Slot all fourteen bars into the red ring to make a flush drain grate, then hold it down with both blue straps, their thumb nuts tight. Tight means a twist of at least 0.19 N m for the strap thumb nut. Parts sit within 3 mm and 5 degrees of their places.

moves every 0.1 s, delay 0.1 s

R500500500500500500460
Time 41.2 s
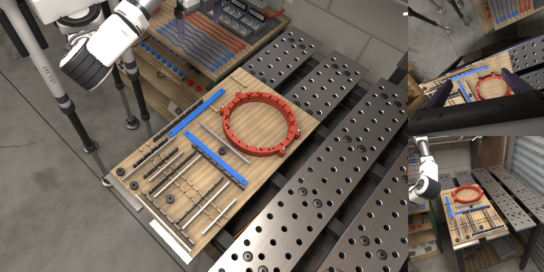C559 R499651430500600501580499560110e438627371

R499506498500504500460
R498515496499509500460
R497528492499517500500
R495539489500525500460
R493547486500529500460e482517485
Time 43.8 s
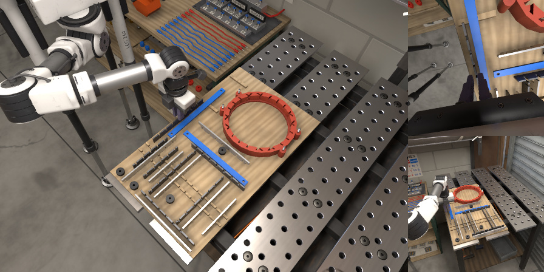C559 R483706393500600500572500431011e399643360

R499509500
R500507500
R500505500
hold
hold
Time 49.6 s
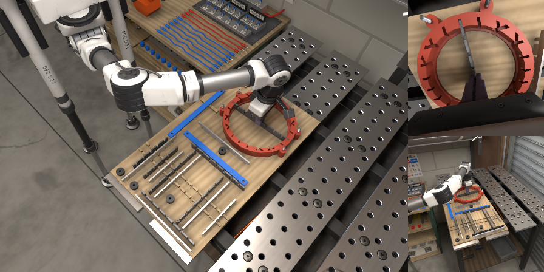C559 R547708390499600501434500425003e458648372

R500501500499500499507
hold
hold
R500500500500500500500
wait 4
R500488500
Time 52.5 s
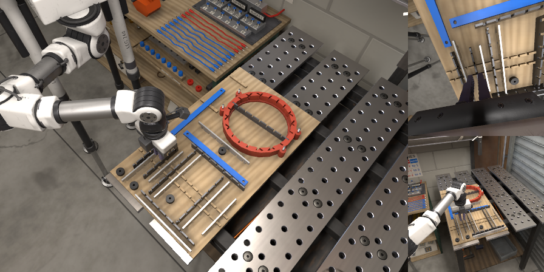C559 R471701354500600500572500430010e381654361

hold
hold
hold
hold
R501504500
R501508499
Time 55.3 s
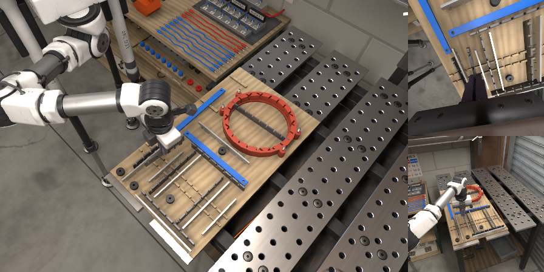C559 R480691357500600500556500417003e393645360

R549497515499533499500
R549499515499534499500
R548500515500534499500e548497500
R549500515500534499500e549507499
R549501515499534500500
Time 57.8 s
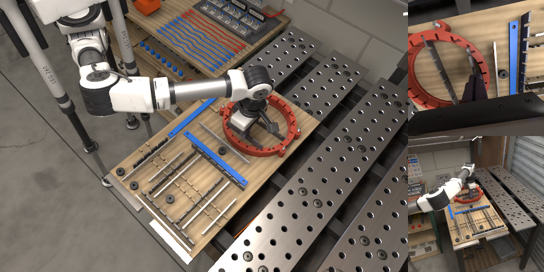C559 R534702374500600500434500425003e443644365

R500511500
R500511500
R500509500
R500507500
R500505500
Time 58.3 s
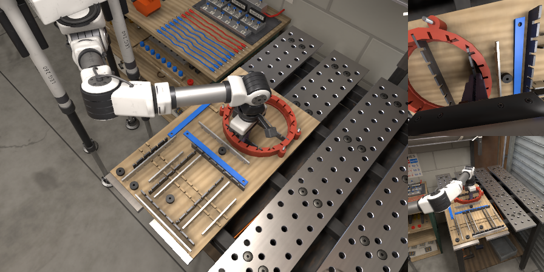C559 R534707374500600500434500425003e443646364

hold
hold
R500502500499500500510
R500502500499500500505
hold
hold
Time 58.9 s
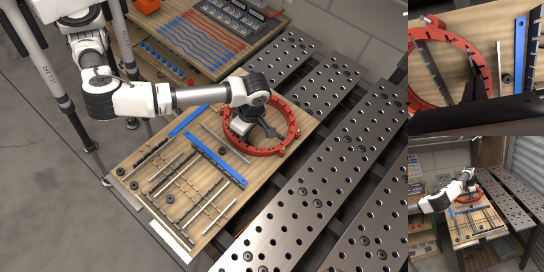C559 R534708374500600500434500425009e443646364

hold
hold
hold
hold
R500489500
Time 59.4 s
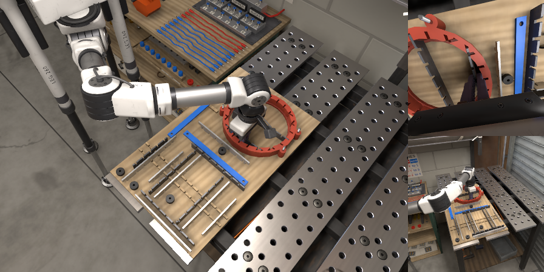C559 R534708374500600500434500425007e443646364

R499478498500499500500
R492468489500491500500
R484467478500481500500
R477476467501471500500
R473488461501464501500
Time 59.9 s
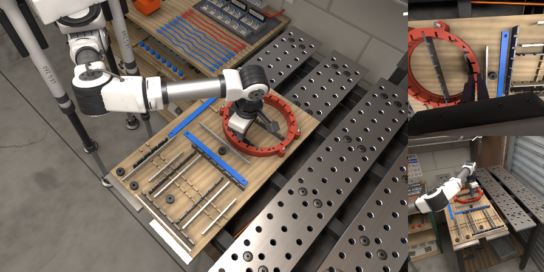C559 R528694366501600500454500411007e437642363

R471497458500462501500
R471499458500461500500
R471500457500461500500
R471500457500461500500
R470502458500462501500
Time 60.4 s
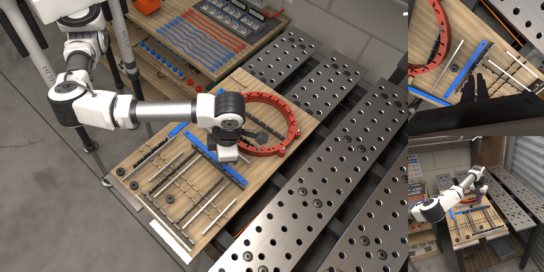C559 R513693343501600500523500403007e424647359

R471505459500462501500
R474512463500464500500
R479519469500469500500
R487522481500481500500
R495519493
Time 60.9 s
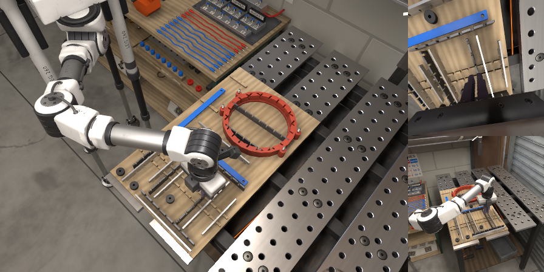C559 R501700326500600500571500429007e416654356

R499512499
hold
hold
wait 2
R501504500500500500504
R501508500
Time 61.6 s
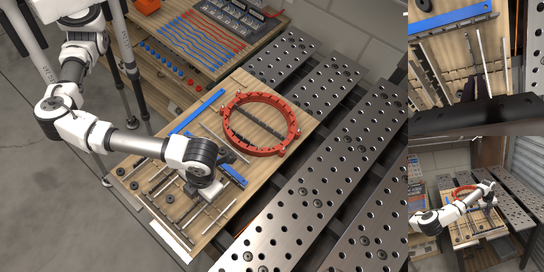C559 R501703325500600500571500430007e416655356

R501511500
R500511500
R500510500
R500507500
hold
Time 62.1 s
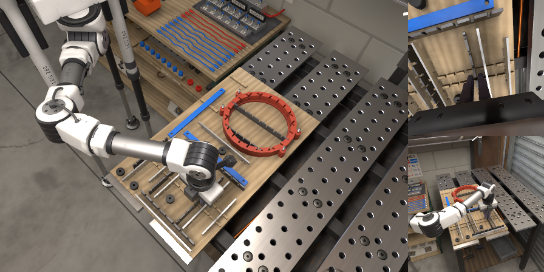C559 R502709325500600500571500430011e416658355

R500501500
hold
hold
R500500500500500500489
hold
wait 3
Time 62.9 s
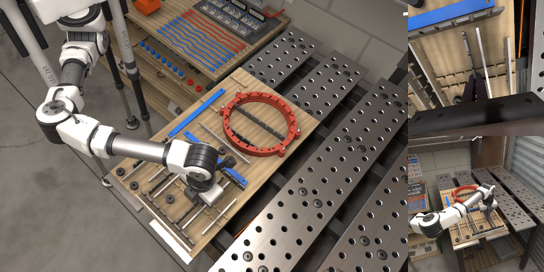C559 R502709325500600500571500430004e416658355

hold
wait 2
R500489500
R501476501
R504461506500504500500
R509456513500509500500
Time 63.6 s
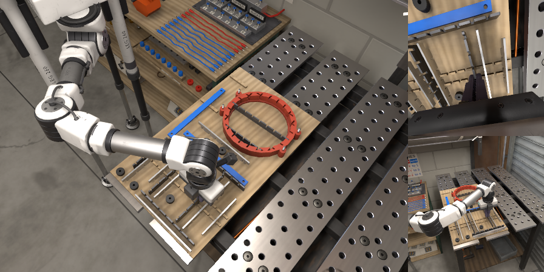C559 R502700326500600500570500429003e417653356

R518465525500519500500
R525480535500528500500
R528492540499533501500
R529497542500534500500
R530499542500534500500
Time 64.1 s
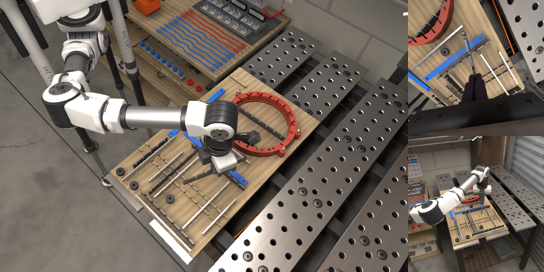C559 R514690344500600500529500404003e425645359

R530499542500534499500
R529500542500534500500
R529500542500534500500
R529501541500534500500
R529504541500533499500
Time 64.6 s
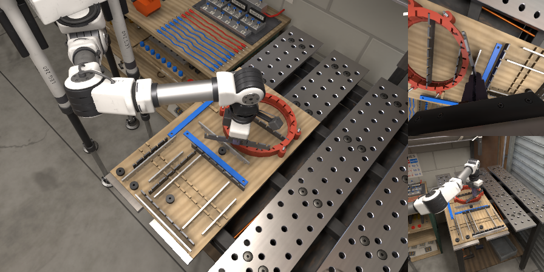C559 R529690366499600500468500405003e439641365

R526511537499532499500
R522518532500528500500
R514521519500517500500
R505520507
R500512501500501499500
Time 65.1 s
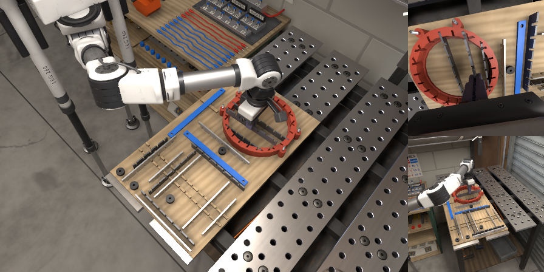C559 R538699380500600500435500424003e448642368

hold
hold
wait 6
R500501500500501500500
R500502500
R500505500
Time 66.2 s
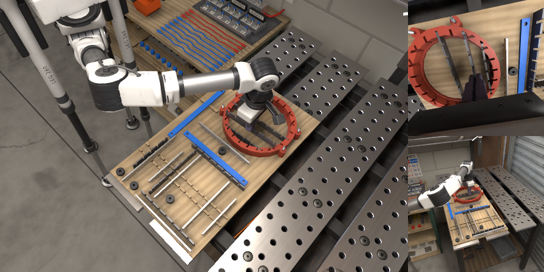C559 R538700380500600500434500425003e448643368

R500507500
R500509500
R500510500
R500510500
R500509500
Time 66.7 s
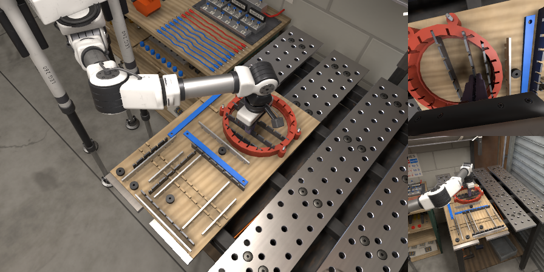C559 R538705380500600500434500425003e448645367

R500507500
R500505500
hold
R500501500
hold
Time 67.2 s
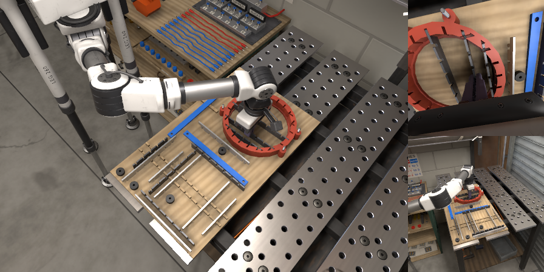C559 R538708379500600500434500425003e448646367

hold
R500501500500500500510
R500501500500500500508
hold
hold
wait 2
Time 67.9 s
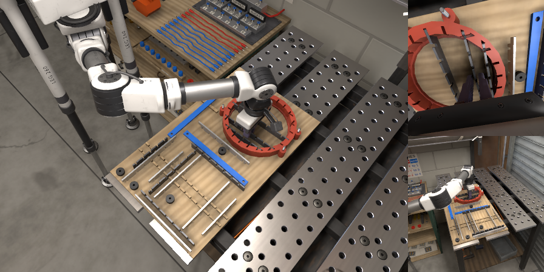C559 R538708379500600500434500425011e448646367

hold
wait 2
R500489500
R499478499
R491469491500501500500
R481468480
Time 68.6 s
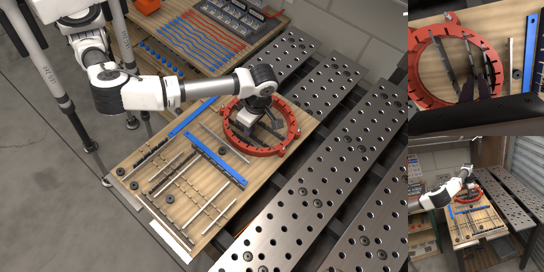C559 R538702379500600500434500425011e446642367

R472476469500501500500
R467487464500501500500
R464497461500502500500
R464503461
R468513465500502500500
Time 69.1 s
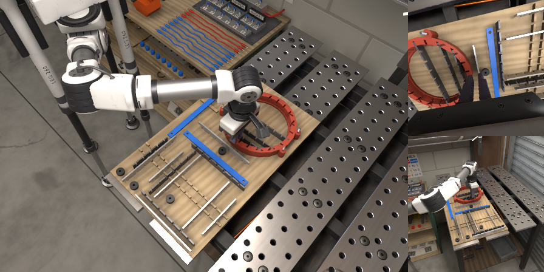C559 R522694362500600500432500427011e429640362

R474520472
R484523484
R494519494
R500511499
R500504500
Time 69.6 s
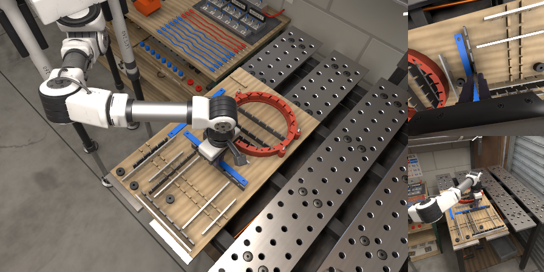C559 R513703352500600500431500428011e422644359

hold
hold
hold
R501504500
R501508500
R501511500
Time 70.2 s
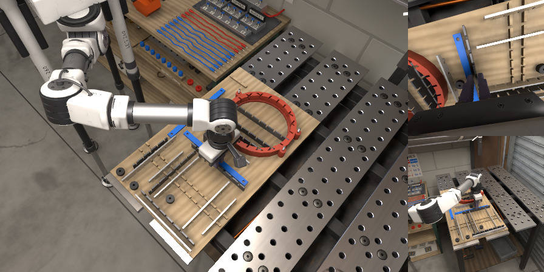C559 R513705352500600500431500428011e422645359

R500511500
R500510500
R500507500
hold
hold
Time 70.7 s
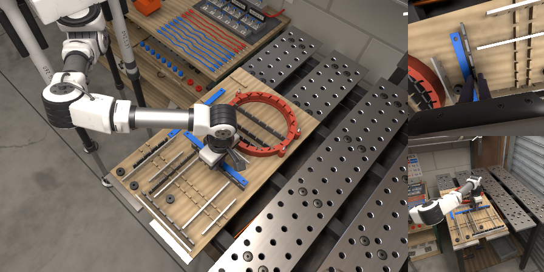C559 R513709352500600500431500428011e422646359

R500500500
hold
R500500500500500500489
hold
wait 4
R500490500
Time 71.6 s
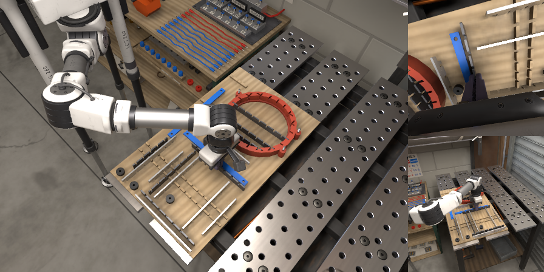C559 R513709352500600500431500428003e422646359

R500478501
R503464504
R509457509
R520464521500499501500
R529477532e530494509
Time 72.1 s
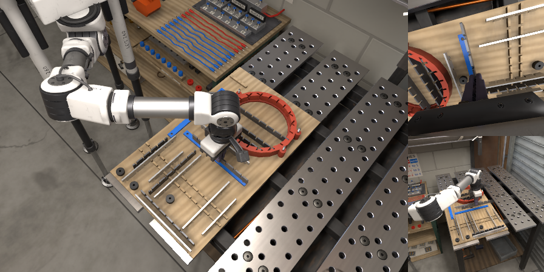C559 R516694354500600500431500428003e426639362

R535490539500498500500e535508505
R537497539e536511506
R537501540500498500500e539506511
R536504539
R532511535500498499500
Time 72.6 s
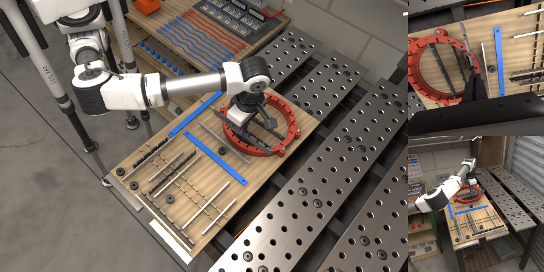C559 R534691375499600500433500426003e446642367

R526519528
R515521517
R506519507
R501511501
hold
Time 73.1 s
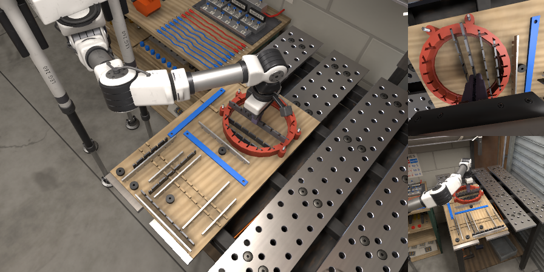C559 R543700385500600500434500425003e453646369

hold
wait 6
R499501500
R499502500
R499504500
R500507501
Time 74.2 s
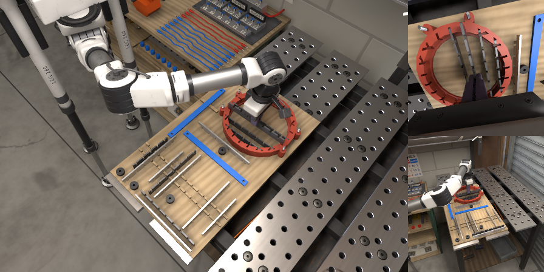C559 R543701385500600500434500425003e453646369

R500509501
R500510500
R500510500
R500510500
R500507500
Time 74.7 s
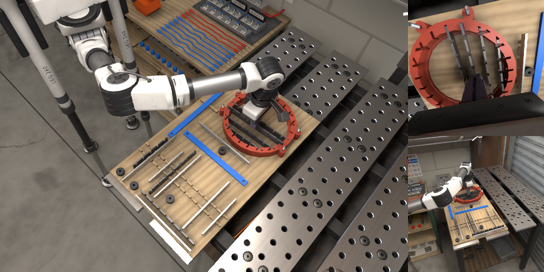C559 R543706385500600500434500425003e453649368

R500505500
hold
hold
hold
R500500500500500500510
R500500500500500500507
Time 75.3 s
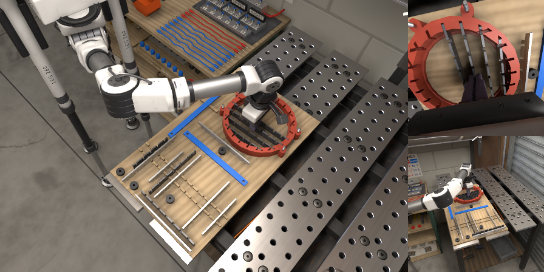C559 R543708385500600500434500425003e453649368

hold
hold
hold
hold
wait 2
R500490500
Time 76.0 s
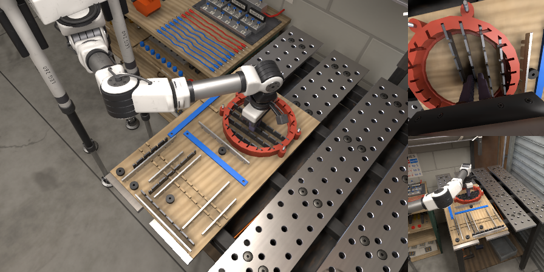C559 R543708385500600500434500425010e453649368

R498479498500500500503
R490469490
R480467480
R470476470
R464488464500501501495
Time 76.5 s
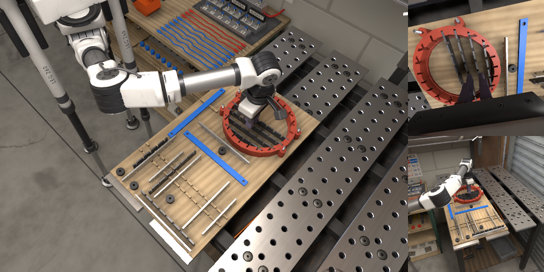C559 R535694377501600500434500425013e445643366

R462497461
R462499461500501500500
R461500461500501500500
R461500461
R461500461
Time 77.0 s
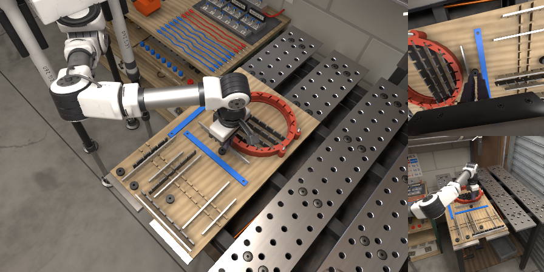C559 R515693357500600500433500426007e424643360

R461500461500501501500
R461500461
R462500461500501500500
R462500461500501500500
R461501461
